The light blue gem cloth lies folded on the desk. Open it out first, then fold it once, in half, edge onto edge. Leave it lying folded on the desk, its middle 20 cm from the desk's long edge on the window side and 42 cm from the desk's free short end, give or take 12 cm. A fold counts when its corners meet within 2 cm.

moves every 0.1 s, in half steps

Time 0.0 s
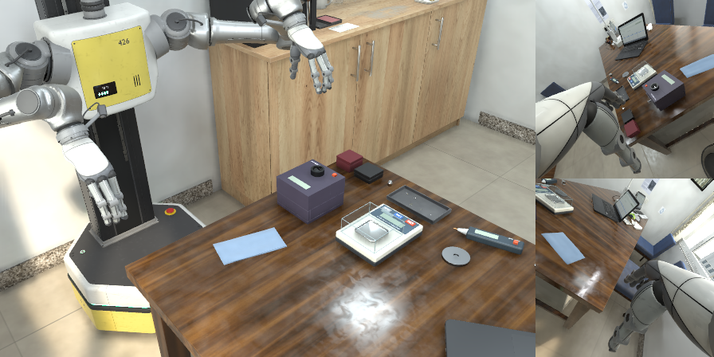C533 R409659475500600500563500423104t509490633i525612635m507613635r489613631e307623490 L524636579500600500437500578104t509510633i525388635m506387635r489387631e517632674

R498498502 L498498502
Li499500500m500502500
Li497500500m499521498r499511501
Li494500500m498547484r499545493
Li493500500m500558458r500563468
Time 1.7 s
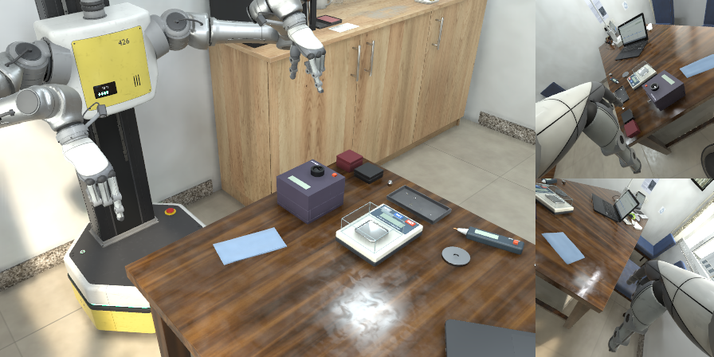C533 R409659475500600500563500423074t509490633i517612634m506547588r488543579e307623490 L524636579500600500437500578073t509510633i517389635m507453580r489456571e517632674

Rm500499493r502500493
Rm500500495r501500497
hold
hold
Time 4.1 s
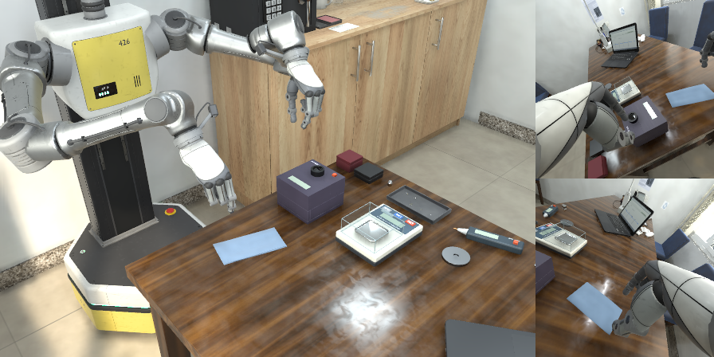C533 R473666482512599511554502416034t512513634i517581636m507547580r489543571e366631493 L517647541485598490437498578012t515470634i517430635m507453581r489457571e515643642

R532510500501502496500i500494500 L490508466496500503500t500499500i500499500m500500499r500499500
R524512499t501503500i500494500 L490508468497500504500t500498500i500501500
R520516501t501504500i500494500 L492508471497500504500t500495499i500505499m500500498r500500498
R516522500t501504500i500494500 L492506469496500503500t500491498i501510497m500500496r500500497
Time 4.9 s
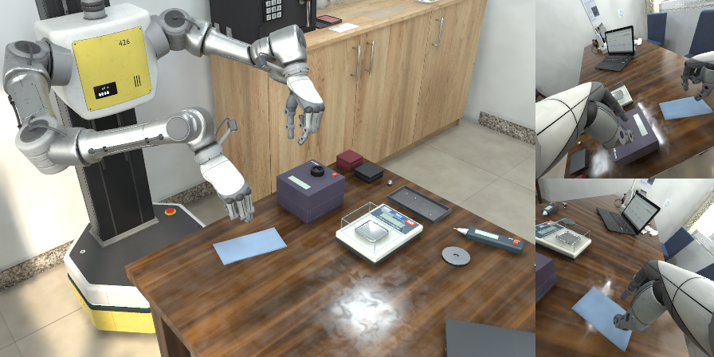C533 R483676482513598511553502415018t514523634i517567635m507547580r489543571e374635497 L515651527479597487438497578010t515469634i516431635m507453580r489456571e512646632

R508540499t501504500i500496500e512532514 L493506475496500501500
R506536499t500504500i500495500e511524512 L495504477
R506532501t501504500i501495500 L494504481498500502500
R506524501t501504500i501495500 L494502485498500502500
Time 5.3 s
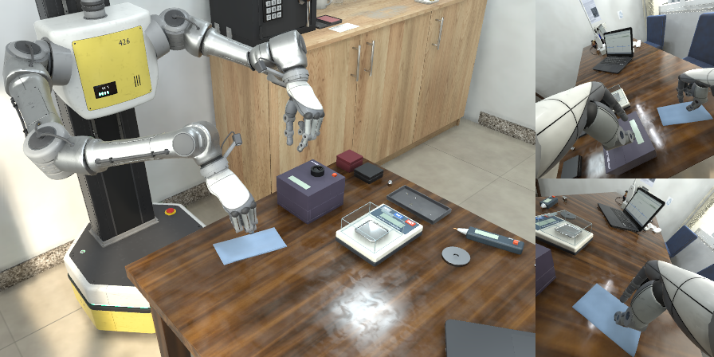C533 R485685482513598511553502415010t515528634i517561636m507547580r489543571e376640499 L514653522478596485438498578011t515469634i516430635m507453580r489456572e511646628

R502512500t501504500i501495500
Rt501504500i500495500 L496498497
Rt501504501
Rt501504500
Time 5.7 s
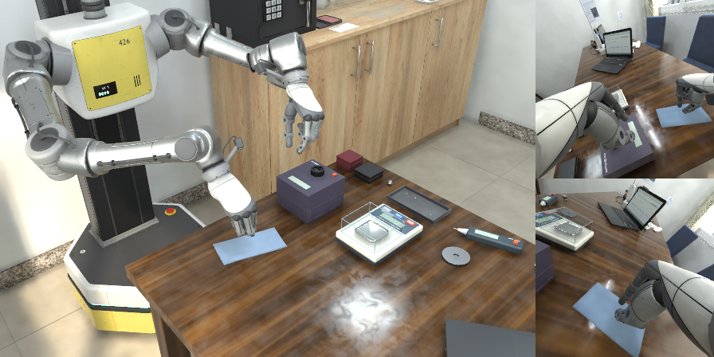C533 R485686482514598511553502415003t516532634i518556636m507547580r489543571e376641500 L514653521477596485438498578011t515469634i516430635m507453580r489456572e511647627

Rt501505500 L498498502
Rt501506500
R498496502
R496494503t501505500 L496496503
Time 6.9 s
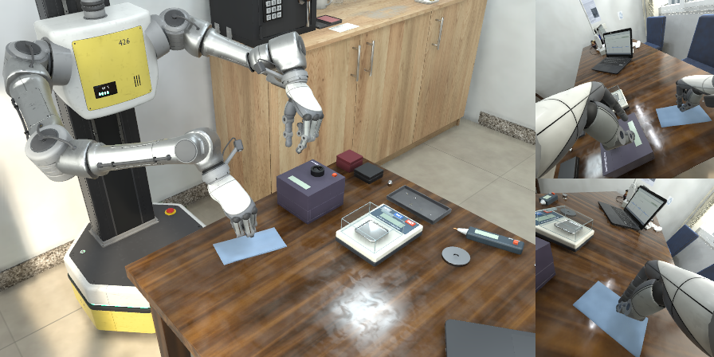C533 R485689482514598511553502415000t517543634i518555635m507547577r489543568e376642500 L513653521477596484438498578011t515469634i516430635m507453580r489456572e511647628

R496530503m500500497r500501498
R496530503i501496499r500501498
R496526501
R496522501t501504499
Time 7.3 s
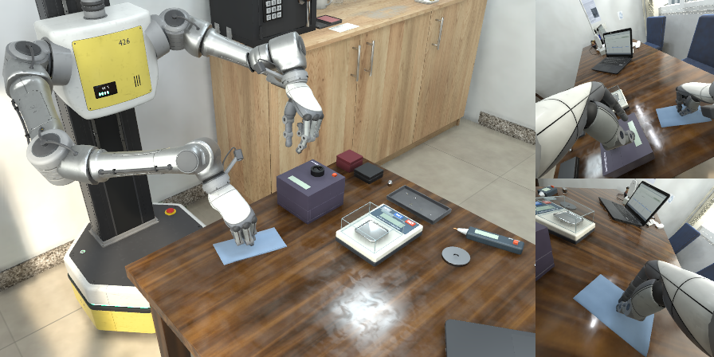C533 R485695482514598511553502415000t517543634i518555636m507547574r489545566e376645501 L513653521477596484438498578011t515469634i516430635m507453580r489456572e511647628

R498516502
R498508502500498500500t501505498i501493497
Rt502510497i502489496m500501498r500500499
R498508502500500500500t501512496i502486495m500500497r500501497
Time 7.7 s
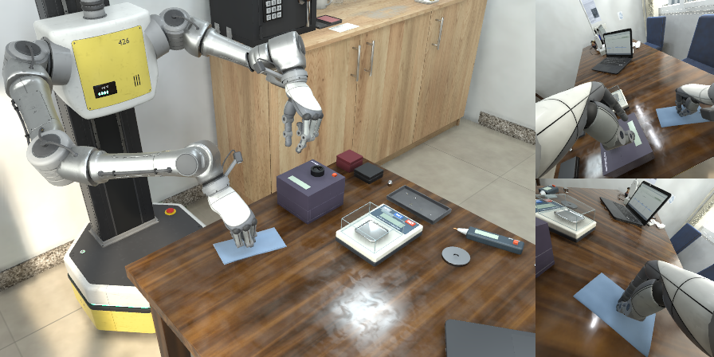C533 R485696482514598511554502416000t517544634i519554635m507547574r489545565e375645501 L513653521477596484438498578011t515469634i516430635m507453580r489456572e511647628

Rt501511496m500500497
Rt501511496m500500497r500501497
Rt501512496m500501497r500501498
R492508497500494500500t501512496i502487495r500501498
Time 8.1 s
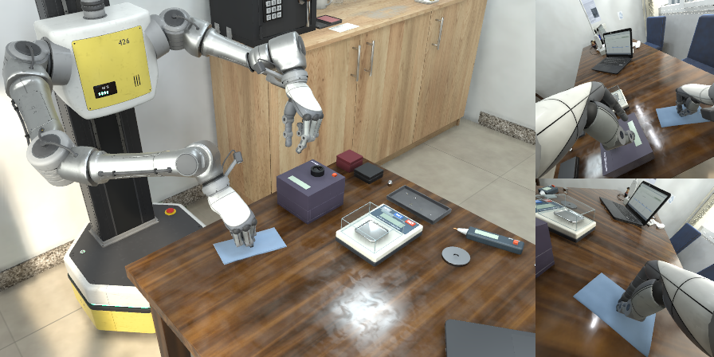C533 R485696482514598511554502416000t517543634i518554635m507548570r489546561e375645501 L513653521477596484438498578011t515469634i516430635m507453580r489456572e511647628

R485506490500486500500t501512496m500501498
R476506481500476500500t501512496
R471504476500470500500t501513496
R470502472500470500500t501513496
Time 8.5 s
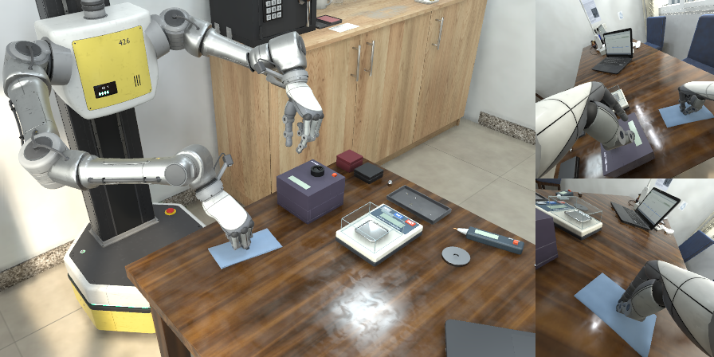C533 R481696479512598513566502425000t517543634i518553635m507549568r489547560e370646499 L513653521477596484438498578011t515469634i516430635m507453580r489456572e511647628

R473502476500472500500t501513496 L498498500
R480502483500480500500t501514496
R489502492t501514496
Rt501514496
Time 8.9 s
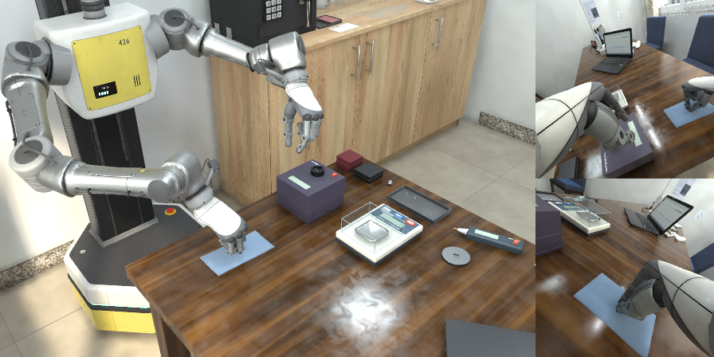C533 R478696476510598515576502435000t517543635i518553635m507549568r489547560e367647497 L513653521477596484438498578011t515469634i516430635m507453580r489456572e511647628

Rt501514495i502487495
R496502499t502514495
R492490497t501512496i502489496m500500501r500500501 L493498491
R487470490t500503498i500500499m500499505r500498504 L487498476
R486458486t498492499i498513501m500499509r500497507 L477500461
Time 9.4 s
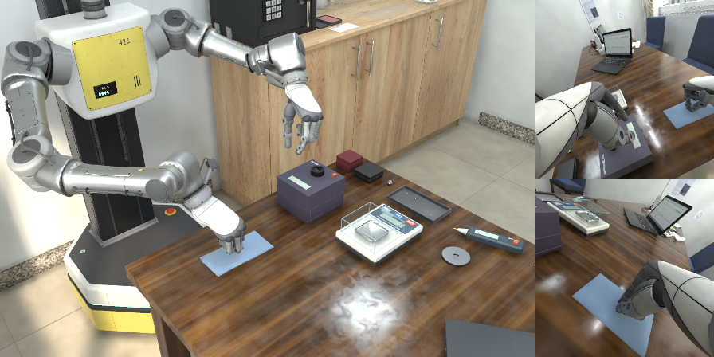C533 R477694475510598515576502435000t517542635i518553635m507548569r489546562e366646496 L513653519477596485438498578011t515469634i516430635m507453580r489456572e510646625

R484462486t498489499i498517500m500501508r500499506e495492495 L466502451500500500500
R484476484502504498500i498515500m500500507r500499506 L454510439
R482484481504508497500i499508500m500500502r500499505 L443518428
R482486481504510497500m500499501 L438528423
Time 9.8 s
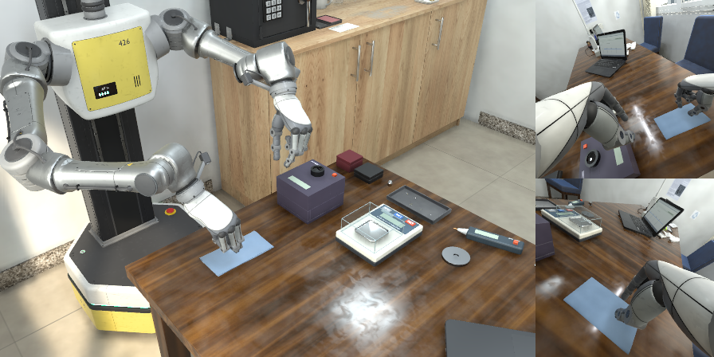C533 R474688471512598515574502433011t515531634i516569636m507548579r489544570e363644495 L504655506477596485438497578011t515469634i516430635m507453580r489456572e505646614

R484490486504512497500m500499501 L437536425
R486492486504512497500 L445540432
R486494486504510497500 L457542444
R487496488504508497500 L473550458
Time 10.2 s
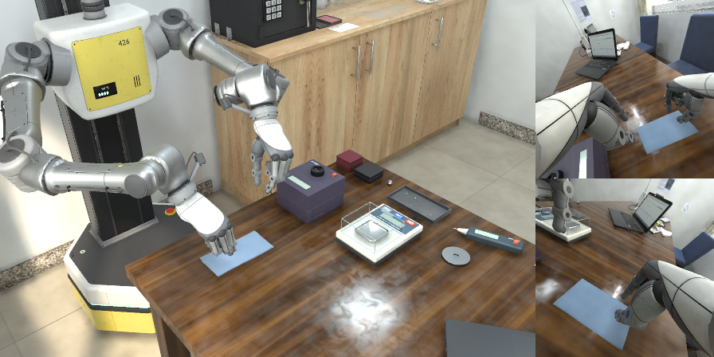C533 R471687467516597518568502427011t515531634i516570636m507547580r489543572e360644494 L493663491477596485438497578011t515469634i516430635m507453580r489456572e496649602

R487498490503506496500 L486560468
R489500490503506496500 L495570475e477526489
R489502488502506498500 L497578479e479530493
R489504490500504498500 L498576484e479530493
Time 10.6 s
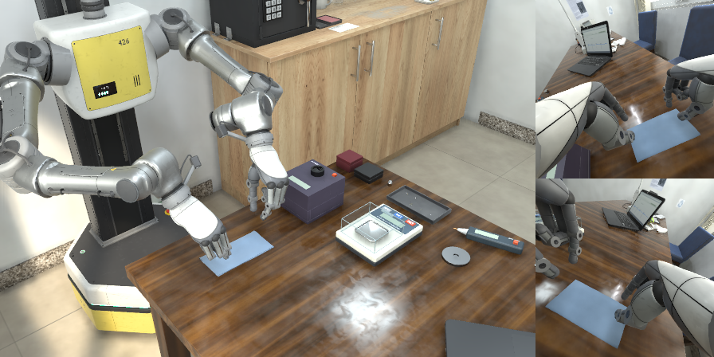C533 R469687465519596519565503424011t515531634i516570636m507547580r489543572e358644493 L491678485477596485438497578011t515469634i516430635m507453580r489456572e491654599

R491502493500504498500 L500566486
R494500497 L501544492
L500520498
hold
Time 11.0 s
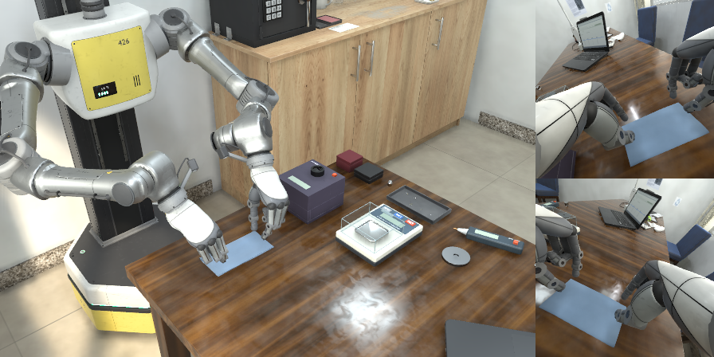C533 R468688463520596519564502423011t515531634i516570636m507547580r489543572e356645493 L491688483477596485438497578011t515469634i516430635m507453580r489456572e489658598

hold
hold
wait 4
R499520506500502500500 L502520502500502500500
R499540506500504500500 L504542501500504500500
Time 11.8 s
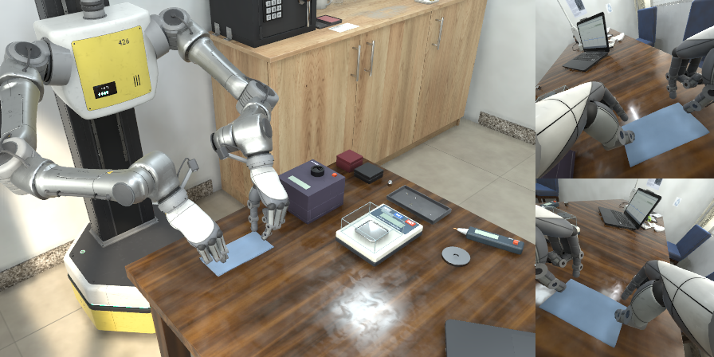C533 R468689464520596519563502423011t515531634i516570636m507547580r489543572e356645493 L491689482477596485438498578011t515469634i516430635m507453580r489456572e488659598

R497544506500504500500 L502544500
R498530502 L500530500
R498514502
L499504504
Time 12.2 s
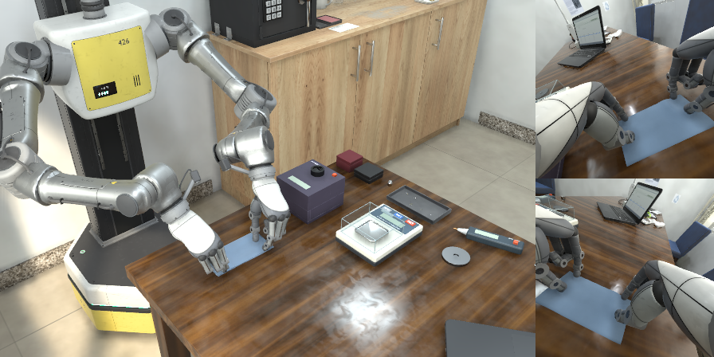C533 R468696464521596519562502422011t515531634i516569635m507547580r489543572e356648494 L492696482477596485439498579011t515469634i516430635m507453580r489456572e487661599

hold
R500504502i500501500
Rt500501500i500499500 Lt500498500i500501500
Ri500498500 Lt501495499i501504499r500500499
R500502502t500506499i500494499m500500499r500500498 Lt501491498i501508498m500500498r500500497
Rt501510498i502490497m500500496r500500497 Lt501488497i501511497m500500496
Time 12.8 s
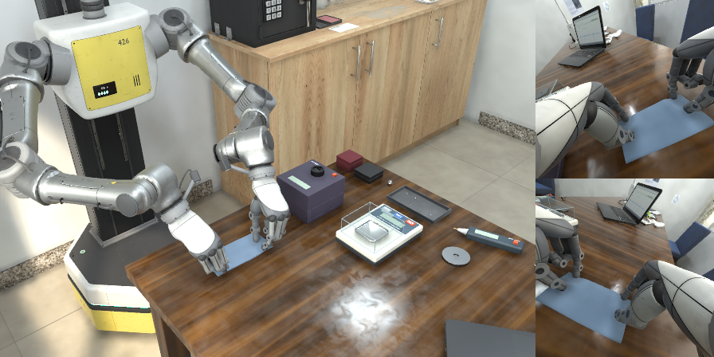C533 R468696464521596519562502421008t516532634i517567635m507547580r489543571e356649494 L492696482477596485439498579005t516465634i517434634m507453579r489456570e487662599

Rt501511498i502489497r500500497 Lt501490498i501508498r500500497
Rt500508498m500500497r500500497 Lt500494498m500500497r500500497
R497500504t500505499m500500497r500500497 Lt500496499i501504499m500500497r500500497
Rt500504499i500496499m500500497r500500497 Lt500497499m500500497r500500497
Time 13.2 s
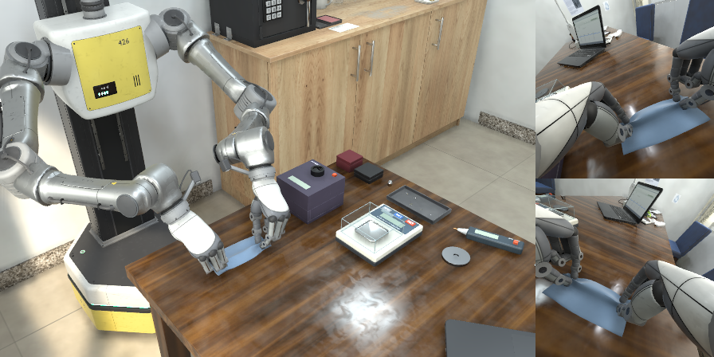C533 R468696464520596519562502421000t517541632i518559633m507547575r489543567e356649494 L492696482477596485439498579000t517457632i518440633m507453575r489456566e487662599

Rt499504499m500500497r500500497 Lt499497499i500504499m500500497r500499497
R500500502t500504499m500500497r500501497 Lt499496499i500505499m500500497r500499497
Rt500505499i501495499m500500497r500501497 Lt500496499m500500497r500499497
Rt500505499m500500497r500501497 Lt500496499m500500497r500499497
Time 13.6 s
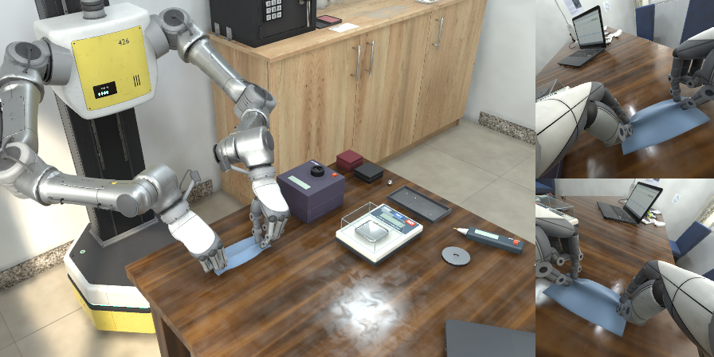C533 R468696464521596519562502421000t517541632i518558633m507547572r489544564e356649494 L492696482477596485439498579000t517457632i518440634m507453572r489455563e487662599

Rt500506498m500500497r500501498 Lt500495499i501505498m500500497
Rt500506498i501494498m500501498 Lt500495499i501506498m500499498r500499499
R500500502t500507498m500501498r500502499 Lt500494499
R500494502t500506498 L500494502t500495498m500499499
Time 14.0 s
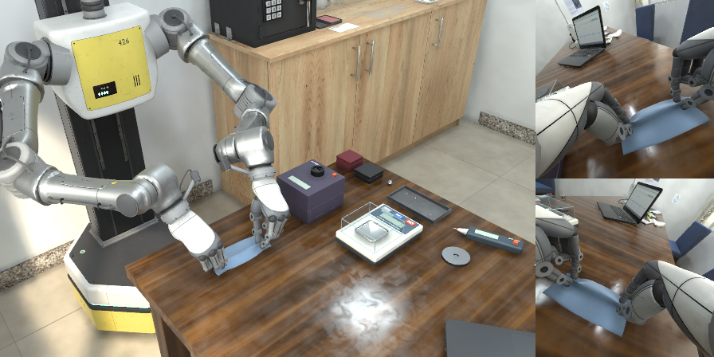C533 R468696464521596519562502421000t517541633i518558634m507548568r489546561e356649494 L492696482477596485439498579000t517457632i518440634m507452568r489454561e487662599

R500484502t500506498 L499484504t500494498
R497470504t500507498 L499470506t500494498i501507498
R495456507500502500500t500506498 L495456507t500494498
R492450511t500506498e501488496 L493450509500502500500t500494499
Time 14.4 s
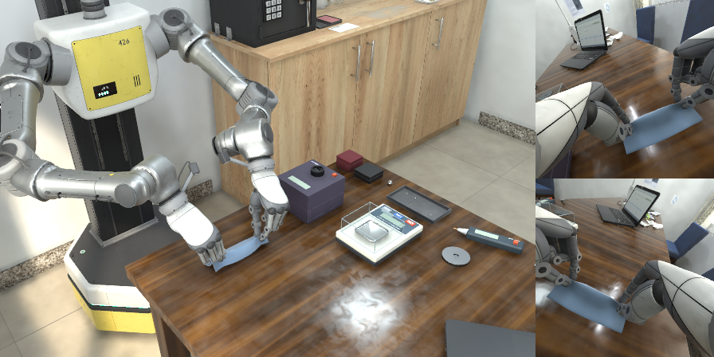C533 R467690465521596519561502421000t517542633i518557634m507548568r489547560e355646493 L491690483477596485439498579000t517457633i518440634m507451568r489454561e488660599

R494454513500502500500t500506498 L493454509t500494498
R497472508t500506498 L495470507t500493498
R499488504t500506498 Lt500493498i501508498
Rt500506498 Lt500493498
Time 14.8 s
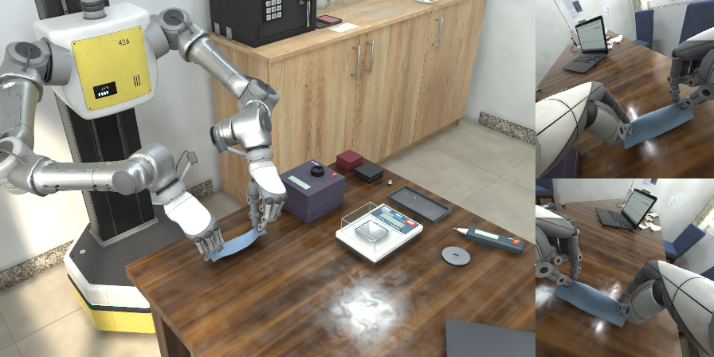C533 R467685466521596519561502421000t517542633i518557634m507548568r489547560e355644492 L490685484477596485440498580000t517457633i518440635m507451567r489454561e490658599

Rt500506498 Lt500493498i501508497
Rt500506498 Lt500492498i501509497
Rt500506498 Lt500491497
Rt500506498 Lt500492497
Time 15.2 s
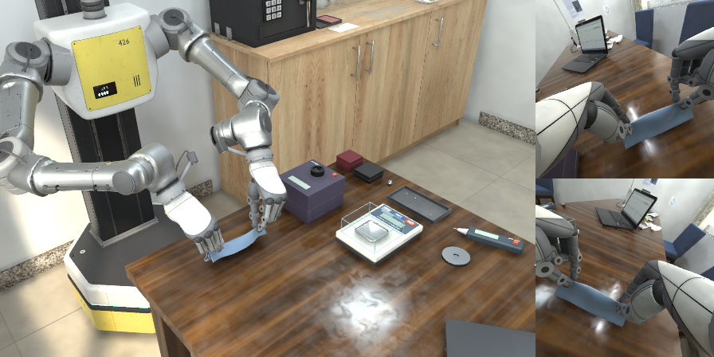C533 R467685466521596519561502421000t517542633i518557634m507548568r489547560e355644492 L490685484477596485440497580000t517457633i518441635m507451567r489454561e490658599

Rt500506498 Lt501491497i502509497
Rt500506498 Lt501491497
Rt500506498 Lt501491497
Rt500506498 Lt500491497
Rt500506498 Lt501491497
Rt500506498 Lt501491497
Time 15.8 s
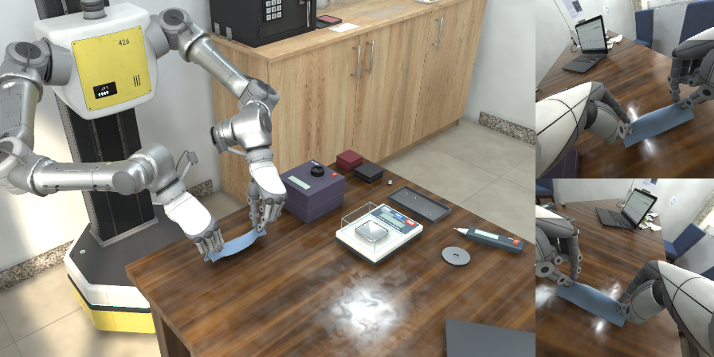C533 R467685466521596519561502421000t517542633i518557634m507548568r489547560e355644492 L490685484477596485440497580000t517457633i518441635m507451567r489454561e490658599

Rt500506498 Lt501491497
Rt500506498 Lt501491497
Rt500506498 Lt501491497
Rt500506498 Lt501492497
Rt500506498 Lt501492497
Rt500506498 Lt501491497
Rt500506498 Lt501491497
Rt500506498 Lt501491497
Rt500506498 Lt501492497
Rt500506498 Lt501492497
Rt500506498 Lt501491497
Rt500506498 Lt501491497
Rt500506498 Lt501491497
Rt500506498 Lt501492497
Rt500506498 Lt501492497
Rt500506498 Lt501491497
Rt500506498 Lt501491497
Rt500506498 Lt501491497
Rt500506498 Lt501492497
Rt500506498 Lt501492497
Rt500506498 Lt501492497
Rt500506498 Lt501492497
Rt500506498 Lt501491497
Rt500506498 Lt501491497
Rt500506498 Lt501491497
Rt500506498 Lt501492497
Rt500506498 Lt501492497
Rt500506498 Lt501492497
Rt500506498 Lt501492497
Rt500506498 Lt501492497
Rt500506498 Lt501492497
Rt500506498 Lt501492498
Rt500506498 Lt501491498
Rt500506498 Lt501491497
Rt500506498 Lt501491497i501510496
Rt500506498 Lt501491497
Rt500506498 Lt500491497
Rt500506498 Lt500491497
Rt500506498 Lt500491497
R493482509t500506498 L495482509t500491497
R485454520t500506498 L487456520t500491497e513484506
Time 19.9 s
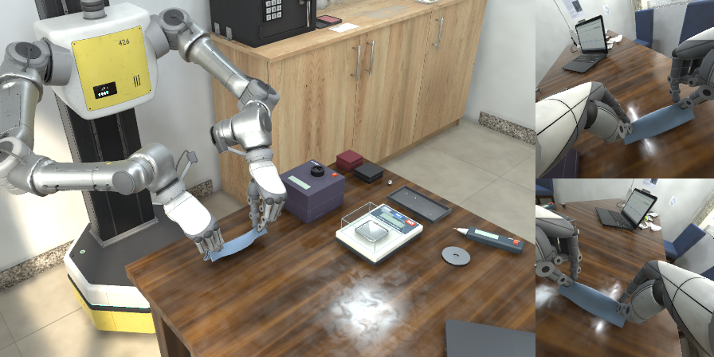C533 R466684466521596519561502421000t517542633i518558634m507548568r489547560e354644492 L490684484477596486440497580000t518456633i518441635m507451567r489454561e490658599

R480434530t500506498 L480434530t500491497e519476507
R478428531t500506498 L478428531t500491497
R483446524t500506498 L483444524t500491497
R492472513t500506498 L490472511t500491497
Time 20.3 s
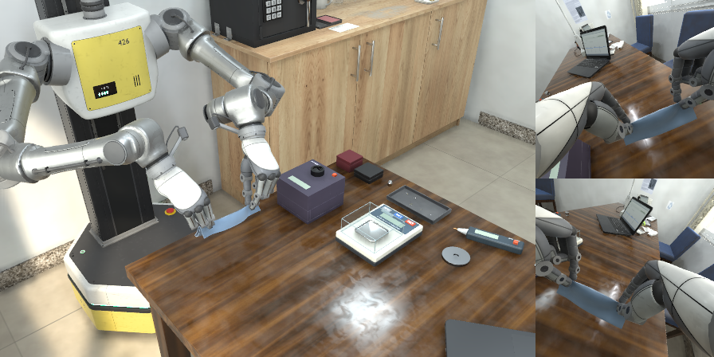C533 R462671471521596518561502420000t517542633i518558634m507548568r489547560e350638490 L486671490477596485439498580000t518456633i518441635m507451567r489454561e494654601

Rt500506498 Lt500491497
R502498502t500506498 Lt500491497
Rt500506498 Lt500491497
Rt500506498 L497496504t500491497
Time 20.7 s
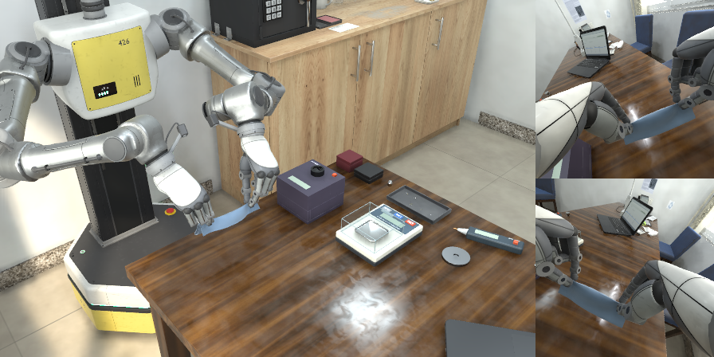C533 R462671472521596519561502421000t517542633i518558634m507548568r489547560e350638490 L486671490477596485440497580000t518456633i518441635m507451567r489454561e494653601

Rt500506498 Lt500491497
Rt500506498 Lt500491497
Rt500506498 Lt500491497
R500512502t500506498 L500514502t500491497
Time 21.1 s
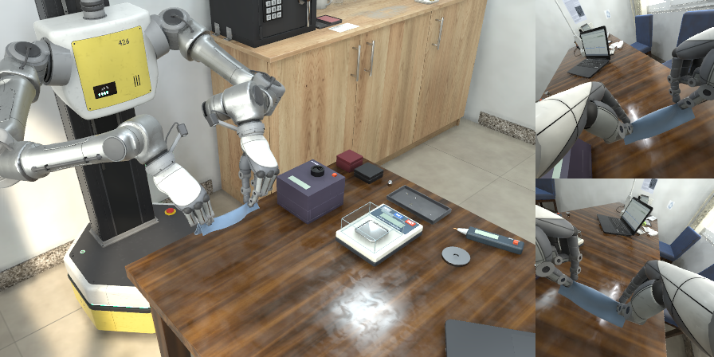C533 R462671472521596519561502421000t517542633i518558634m507548568r489547560e350638490 L486671490477596485440498580000t518456633i518441635m507451567r489454561e494653601

R500536500t500506498 L502536500t500491497
R503554496t500506498 L504554499t500491497
R505560495t500506498 L505560495t500491497
R510554489t500506498 L510554489t500491497
